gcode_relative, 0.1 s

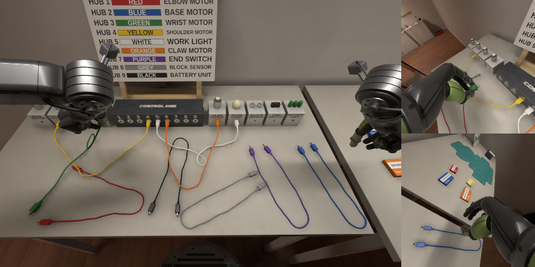R 384 -428 145, 3 0 -100, -1 -100 0, 23, tips 15 28 125, 24 66 126, 6 65 126, -10 41 66, -21 39 60. L 428 269 178, 27 -4 -96, -16 -99 -1, 5, tips 15 -34 125, 26 -55 126, 3 -54 125, -10 -43 56, -22 -42 51. Base. Head 0 52. Camera 97 -1 552, 62 0 -79, 0 -100 0

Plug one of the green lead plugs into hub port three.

T1 G91 G1 X0.0 Y0.0 Z0.0 A0.0 B0.0 C0.0 S22.4
T2 G91 G1 X0.6 Y-8.8 Z-15.3 A0.4 B1.7 C0.7 S0.0
